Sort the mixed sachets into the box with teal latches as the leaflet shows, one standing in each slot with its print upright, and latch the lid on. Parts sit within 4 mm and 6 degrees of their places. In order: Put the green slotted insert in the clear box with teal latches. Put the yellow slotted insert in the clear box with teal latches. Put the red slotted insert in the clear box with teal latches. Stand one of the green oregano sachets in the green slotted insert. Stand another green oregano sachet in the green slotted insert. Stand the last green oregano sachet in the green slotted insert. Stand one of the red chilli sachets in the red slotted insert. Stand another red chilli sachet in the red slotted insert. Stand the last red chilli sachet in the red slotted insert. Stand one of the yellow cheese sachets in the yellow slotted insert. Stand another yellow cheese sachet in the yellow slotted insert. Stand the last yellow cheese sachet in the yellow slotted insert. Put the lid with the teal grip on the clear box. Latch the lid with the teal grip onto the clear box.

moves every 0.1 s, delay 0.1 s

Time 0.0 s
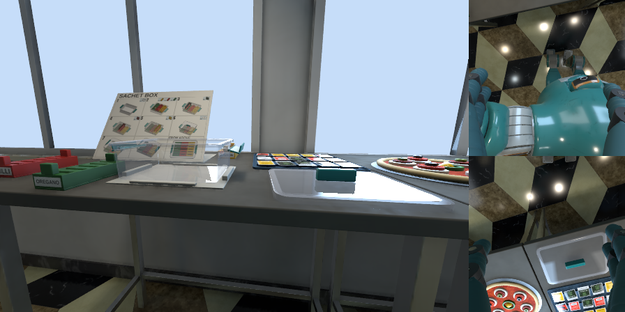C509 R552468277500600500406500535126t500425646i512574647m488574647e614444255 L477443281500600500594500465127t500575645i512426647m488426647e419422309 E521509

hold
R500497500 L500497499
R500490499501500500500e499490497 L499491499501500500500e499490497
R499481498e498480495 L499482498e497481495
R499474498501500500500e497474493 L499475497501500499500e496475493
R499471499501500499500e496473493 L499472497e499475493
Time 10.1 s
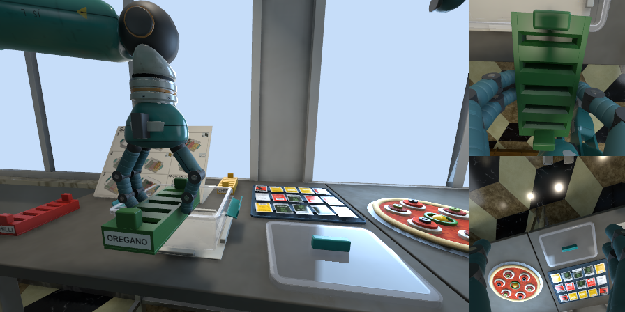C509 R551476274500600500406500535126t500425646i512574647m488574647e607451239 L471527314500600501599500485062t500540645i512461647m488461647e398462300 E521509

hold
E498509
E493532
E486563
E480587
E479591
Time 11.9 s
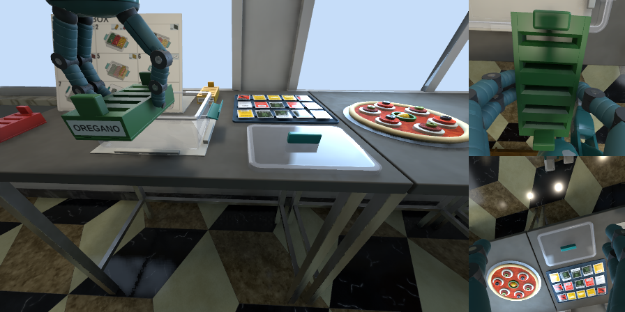C535 R546466281500600500403500525126t500425646i512574647m488574647e605442251 L463517312500600501600500495062t500540645i512461647m488461647e392453291 E515535

B526502544
B532503554
B537504562
B540504568
L499500501 B543505574
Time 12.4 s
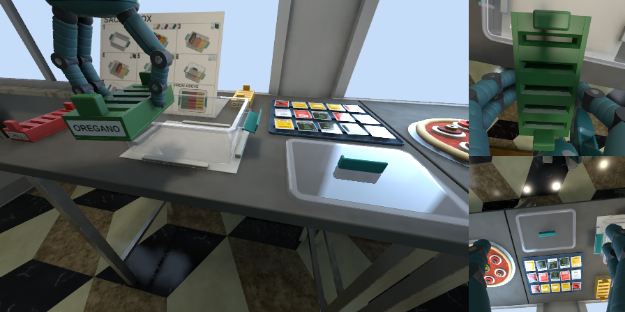C535 R546466281500600500403500525126t500425646i512574647m488574647e606442247 L463517312500600501600500495062t500540645i512461647m488461647e393453291 E515535

B545505577
B546506579
B545506578
B544505576
B542504572
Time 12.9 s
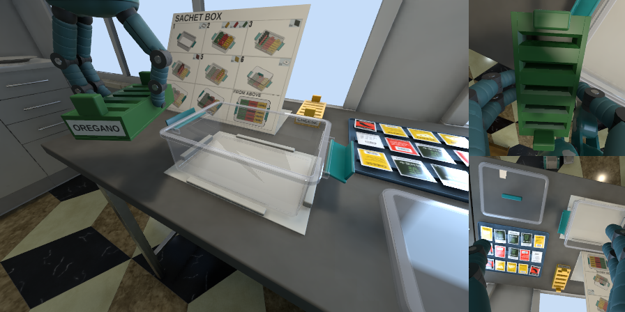C535 R546466281500600500403500525126t500425646i512574647m488574647e606442246 L462517312500600501600500495062t500540645i512461647m488461647e393453291 E515535

B539504566
B534504558
B529503550
B523502540
B517501529
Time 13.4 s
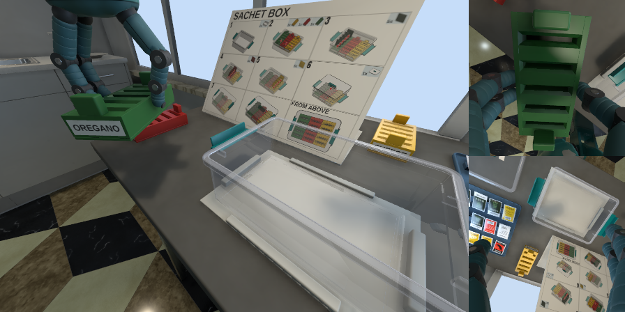C535 R546466281500600500403500525126t500425646i512574647m488574647e605442251 L462517312500600500600500495062t500540645i512461647m488461647e391452290 E515535

B510501517
hold
hold
hold
hold
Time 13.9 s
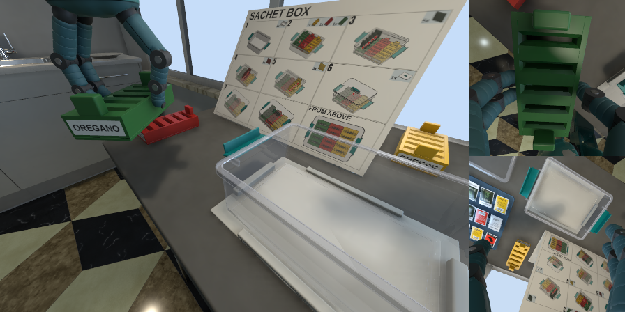C535 R545466281500600500403500525126t500425646i512574647m488574647e605442252 L462517312500600500600500495062t500540645i512461647m488461647e391453290 E515535

hold
hold
hold
hold
hold
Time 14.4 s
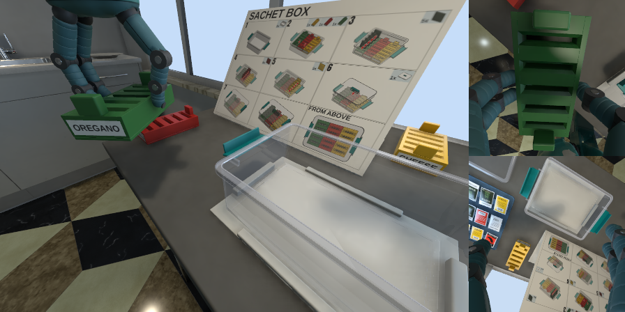C535 R546466281500600500403500525126t500425646i512574647m488574647e605442252 L462517312500600501600500495062t500540645i512461647m488461647e391453290 E515535

R500501501
R498502502501501501500
R496504503501502502500
R495505505502503502500e501500499
R494507507502504503500e502499498 L500500500
R493508508503505504500e503500497
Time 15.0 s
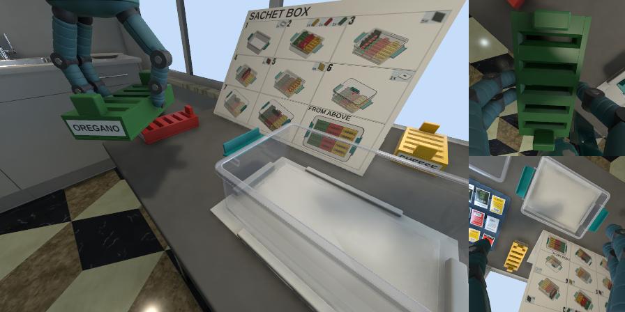C535 R544468282498600502404498528126t500425646i512574647m488574647e605442252 L462517312500600501600500495062t500540645i512461647m488461647e391453290 E515535

R491510509503506505500e503502498
R490510511504507506500e503502498
R489512513505508507500e504502497
R488513514505508508500e504502497
R487514516506509508500e504502496
